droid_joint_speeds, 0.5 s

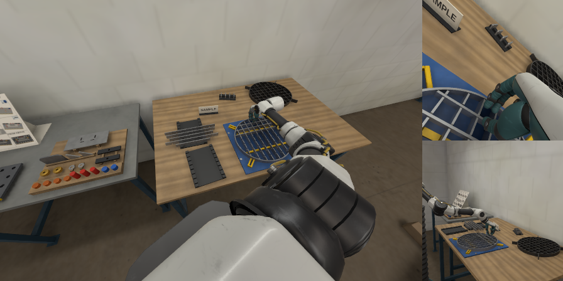R joints 4 57 66 55 -43 4, 411 -674 64, 2 -1 -100, 93 -38 2, 12, tips 15 33 124, 24 60 125, 6 60 125, -10 40 66, -21 39 60. Torso joints 454. Base. Head -38 52. Camera 49 -54 699, 48 -38 -79, -62 -79 0

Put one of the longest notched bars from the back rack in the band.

[0.16, -0.38, 0.37, -0.70, -0.37, 0.45, 0.87, 0.000, 0.000, 0.000, 0.000, 0.000, 0.000, 0.000, 0.000, 0.000, 0.000, 0.000, 0.000, 0.000, 0.000, 0.000, 0.000, 0.000, 0.000, 0.000, 0.00, 0.00]
